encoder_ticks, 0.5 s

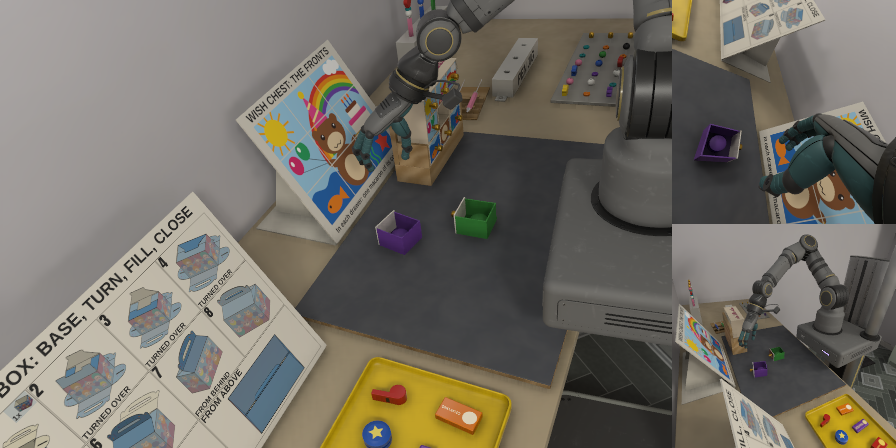R joints 88 44 79 126 -46 22 -21, 454 -55 145, 5 -9 -99, 83 56 -1, 49, tips 12 9 105, 18 70 105, 3 70 105. Torso joints 575. Base. Camera 119 723 677, 41 -68 -61, -91 -37 -19
3054,2549,2947,3477,1529,2293,1810,49,12,9,105,18,70,105,3,70,105,575,0,0,2048

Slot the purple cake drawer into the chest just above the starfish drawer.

2624,2211,2548,3521,1585,2098,2249,58,12,5,105,18,75,105,3,75,105,575,0,0,2048
